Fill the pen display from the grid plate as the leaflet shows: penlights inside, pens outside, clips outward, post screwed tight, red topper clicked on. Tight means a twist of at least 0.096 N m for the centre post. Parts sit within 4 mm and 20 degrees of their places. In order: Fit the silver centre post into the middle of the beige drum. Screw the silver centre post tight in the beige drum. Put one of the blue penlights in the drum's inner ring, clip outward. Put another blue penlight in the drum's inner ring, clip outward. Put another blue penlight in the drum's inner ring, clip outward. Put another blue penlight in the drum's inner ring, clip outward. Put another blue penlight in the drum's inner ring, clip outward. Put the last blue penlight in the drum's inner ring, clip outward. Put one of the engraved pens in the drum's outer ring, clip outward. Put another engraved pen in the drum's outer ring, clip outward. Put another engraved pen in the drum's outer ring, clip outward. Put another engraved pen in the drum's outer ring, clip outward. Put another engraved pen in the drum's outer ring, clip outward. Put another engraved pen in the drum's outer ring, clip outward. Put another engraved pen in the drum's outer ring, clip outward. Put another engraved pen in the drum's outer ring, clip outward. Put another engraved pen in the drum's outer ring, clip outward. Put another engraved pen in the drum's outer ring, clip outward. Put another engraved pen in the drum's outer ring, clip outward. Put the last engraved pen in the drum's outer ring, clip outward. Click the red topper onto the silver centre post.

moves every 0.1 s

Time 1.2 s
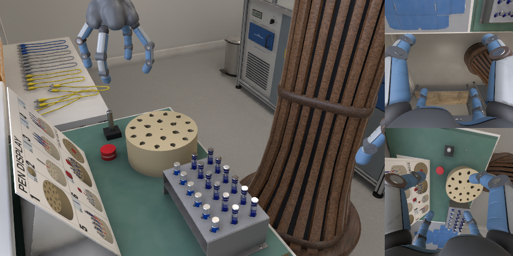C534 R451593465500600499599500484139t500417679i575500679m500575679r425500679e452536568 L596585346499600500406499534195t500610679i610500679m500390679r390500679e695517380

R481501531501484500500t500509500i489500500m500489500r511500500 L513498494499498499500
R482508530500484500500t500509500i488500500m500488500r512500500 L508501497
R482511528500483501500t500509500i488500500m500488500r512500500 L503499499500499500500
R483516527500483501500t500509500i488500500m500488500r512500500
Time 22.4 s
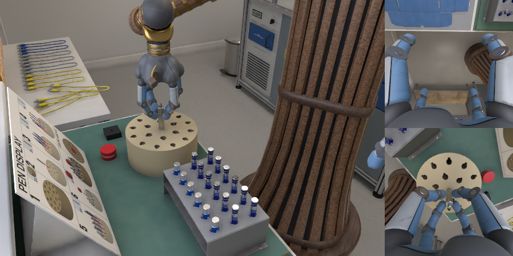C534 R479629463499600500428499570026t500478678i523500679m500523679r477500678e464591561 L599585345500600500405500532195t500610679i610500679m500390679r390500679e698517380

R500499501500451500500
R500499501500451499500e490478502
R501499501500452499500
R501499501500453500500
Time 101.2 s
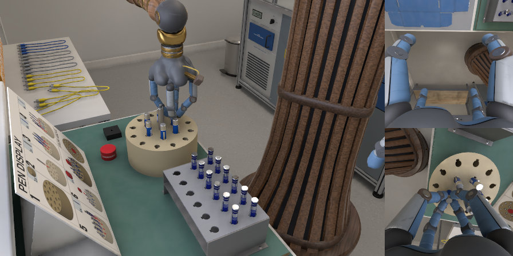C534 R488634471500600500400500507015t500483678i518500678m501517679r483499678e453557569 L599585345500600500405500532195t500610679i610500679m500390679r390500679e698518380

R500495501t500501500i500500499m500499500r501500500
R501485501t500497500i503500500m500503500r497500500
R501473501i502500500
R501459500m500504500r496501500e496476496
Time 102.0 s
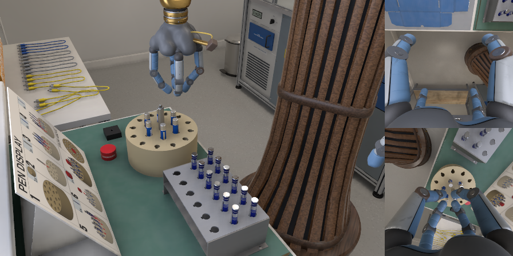C534 R492608457500600500403500478023t500479678i521500679m501521679r479500679e450542556 L599585345500600500405500532195t500610679i610500679m500390679r390500679e698518380

R522496436500456500500e501497424
R522505437500454500500e505500429
R521513441499454500500e510507434
R518528452499457500500e511516448
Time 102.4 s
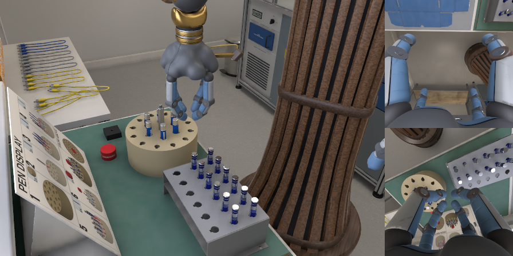C534 R501612430500600501440501420023t500479678i521500679m501522679r479500679e452542525 L599585345500600500405500532195t500610679i610500679m500390679r390500679e698517380

R513540465499463500500e511520461
R507540481499476500500e508523478
R503534493498490500500e504521493
R500527500498497500500e502515499
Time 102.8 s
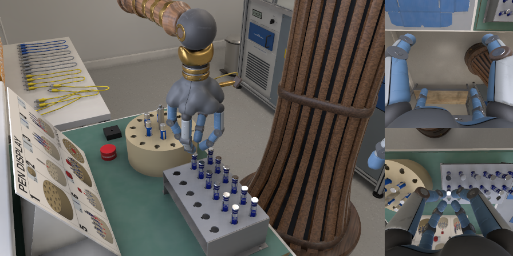C534 R503628422500600501466501406023t500479678i521500679m501522679r479500679e455550514 L599585345500600500405500532195t500610679i610500679m500390679r390500679e698517380

R500523502
R500520502
R501518501
R501513501
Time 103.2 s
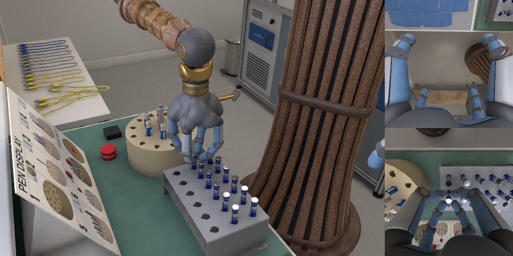C534 R504637422501600500467500406023t500479678i521500679m501522679r479500679e455556515 L599585345500600500405500532195t500610679i610500679m500390679r390500679e698517381

R500508501
hold
R500500501
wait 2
Rt500502500i496500499m499497499r502500500
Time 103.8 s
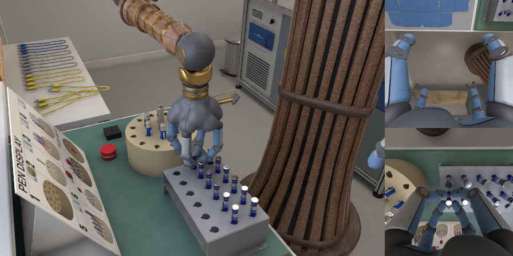C534 R503638422500600500467500406023t500479678i521500679m501522679r479500679e456557515 L599585345500600500405500532195t500610679i610500679m500390679r390500679e698517380

Rt500504500i494500499m499494499r505500500
Rm500495500
Rt500504500i495500500m500495500r505500500
Rt500504500m500496500r505500500
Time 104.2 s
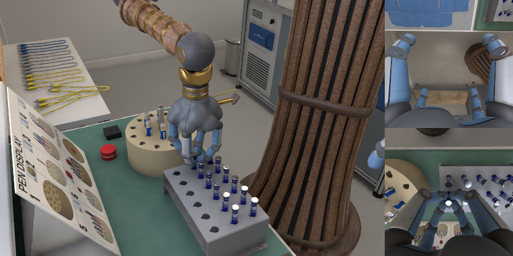C534 R503638422500600500467500406013t500483678i515500679m500516679r484500679e456557515 L599585345500600500405500532195t500610679i610500679m500390679r390500679e698517380

Rt500501500i499500500m500499499r501500499
Rt500502498i496500497m500495497r505500497
Rt500504496i491500494m500491494r509500494
R500498501t500507496i489500493m500489494r512500493
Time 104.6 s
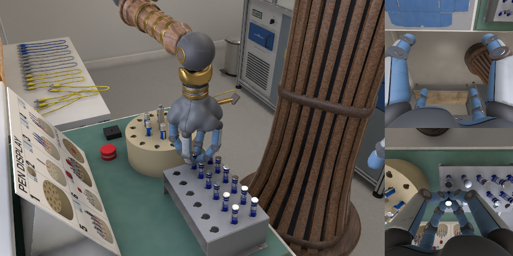C534 R503638422500600500467500406009t500485677i514500678m500514677r485500678e456557515 L599585345500600500405500532195t500610679i610500679m500390679r390500679e698517380

R500488501t500506497i490500495r511500494
R501474501m500491495e499485496
R501459502e498475496
R500447501
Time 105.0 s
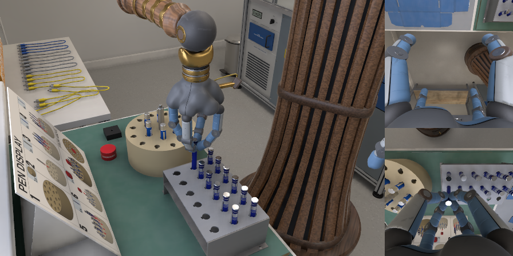C534 R503625422500600500467500406009t500485677i514500678m500514677r486500678e455551515 L599585345500600500405500532195t500610679i610500679m500390679r390500679e698517380

R499440502500502500500
R498437506500506500500e498466501
R491440518501517500500e496465513
R483447531501528500500e493471529
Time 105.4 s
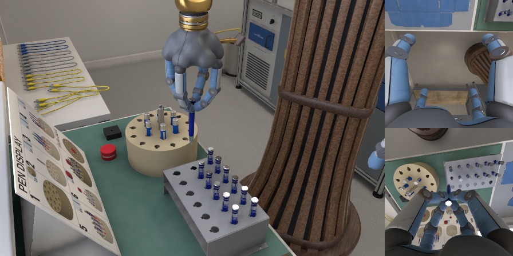C534 R500598427500600500450499414009t500485677i514500678m500514677r486500678e453536519 L599585345500600500405500532195t500610679i610500679m500390679r390500679e698518380

R475460544500534500500e491479546
R471474554500536499500e492486557
R468487558501537499500e494492564
R467495559501538499500
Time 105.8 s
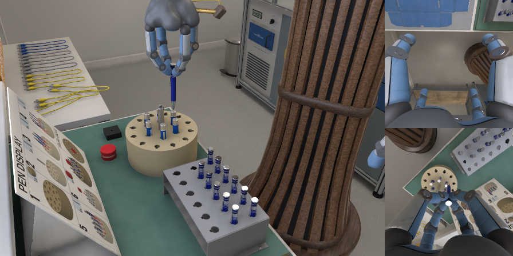C534 R488588450500600499412499453009t500485677i514500678m500514677r486500678e450528544 L599585345500600500405500532195t500610679i610500679m500390679r390500679e698517380

R467501559501538499500
R467506558501537500500
R469515556501537500500e511506563
R473525551501536500500e513510556
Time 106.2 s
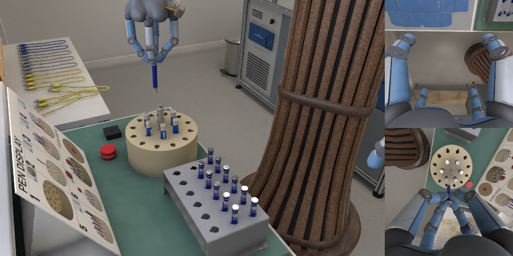C534 R474593476500600499400500509009t500485677i514500678m500514677r486500678e453531575 L599585345500600500405500532195t500610679i610500679m500390679r390500679e698517380

R482536535501528500500m499492496r510499495e510516535
R491542518501518500500
R497536506501509500500
R500524501500503501500
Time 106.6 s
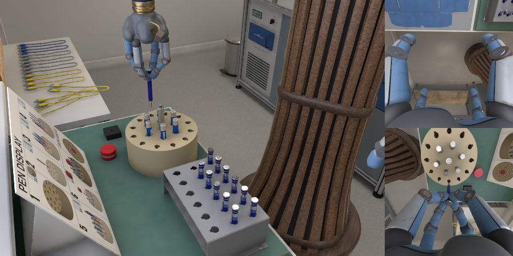C534 R469610483501600500406501533009t500485677i514500678m500514677r485500678e457539587 L599585345500600500405500532195t500610679i610500679m500390679r390500679e698518380

R502512500500501501500
hold
R502499501
hold
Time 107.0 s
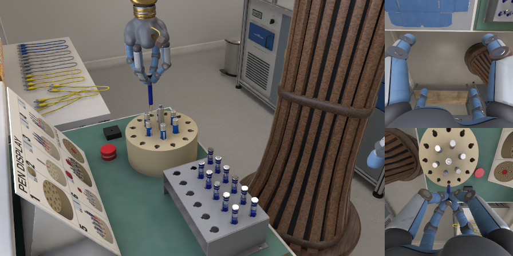C534 R470612483500600500406500534009t500485677i514500678m500514677r485500678e457541587 L599585345500600500405500532195t500610679i610500679m500390679r390500679e698518380

hold
R502504500
R502509500
R502513500
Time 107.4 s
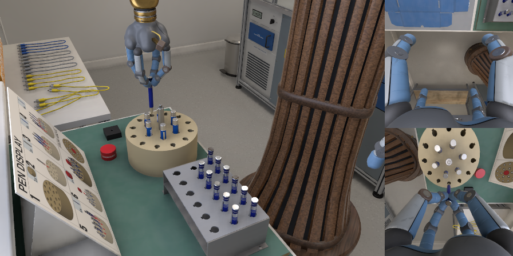C534 R470615483500600500406500533009t500485677i514500678m500514677r485500678e457543586 L599585345500600500405500532195t500610679i610500679m500390679r390500679e698518380

R501516500
R501522501
R501526501
R500527501e500513496
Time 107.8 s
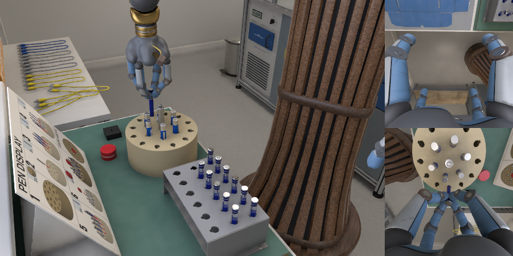C534 R470626483500600500406500533009t500485677i514500678m500514677r485500678e457549586 L599585345500600500405500532195t500610679i610500679m500390679r390500679e698518380

R500526501
R501521501
R502515501
R501511501
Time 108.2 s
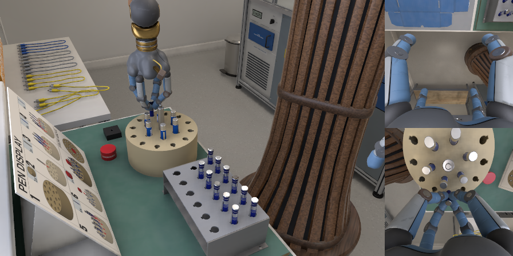C534 R470635483500600500406500533009t500485677i514500678m500514677r485500678e458554586 L599585345500600500405500532195t500610679i610500679m500390679r390500679e698518380

R501508501
hold
hold
hold
R501500500t500503498i495500497m500496498r505500497
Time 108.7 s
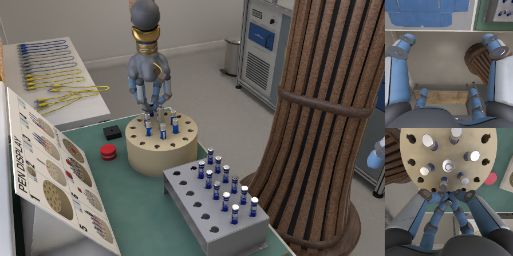C534 R470636483500600500406500533009t500485677i514500678m500514678r485500678e458556586 L599585345500600500405500532195t500610679i610500679m500390679r390500679e698518380

Rt500500501i499500500m500499500r501500500
Rt500499500i501500500m500501500r499500500
R501498501t500498500i502500500m500502500r498500500
R501497501t500498499i502500499m500502499r498500499
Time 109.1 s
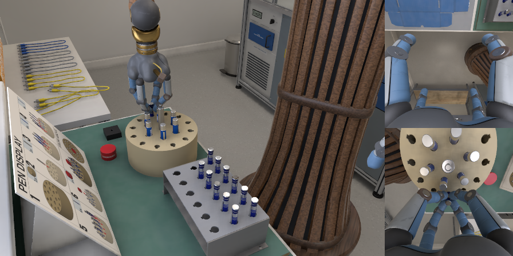C534 R470636483500600500406500533013t500483678i515500678m500515678r483500678e458556586 L599585345500600500405500532195t500610679i610500679m500390679r390500679e698518380

R501495501t500497500i503500500m500503500r497500500
R501485501t500498500m500503500
R502473499500499500500i504500500m500504500r497500500e496482496
R506460491500494500500t500499500i503500500m500503500
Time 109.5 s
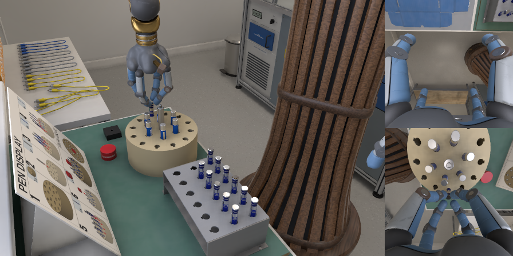C534 R470628482500600500405500532018t500481678i519500678m500519677r481500678e457552586 L599585345500600500405500532195t500610679i610500679m500390679r390500679e698518380

R512453480500488500500t500498501i503500501m500503501r498500500
R521461464500477500500
R529473449500466500500e484484436 Le498501499
R533484442501461500500e486488426
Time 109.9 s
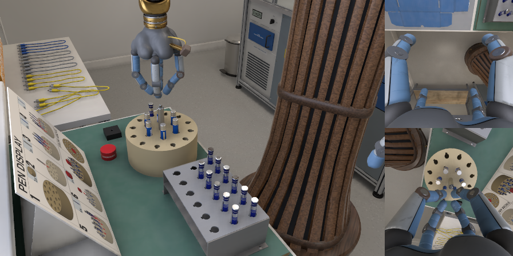C534 R480613464500600500400500491022t500479679i521500679m500521678r479500678e452542569 L599585345500600500405500532195t500610679i610500679m500390679r390500679e698518380

R535491440500460500500e493494423
R536496440500460500500e498499423
R535499441499461500500e504502425
R535505442499461500500e509507428
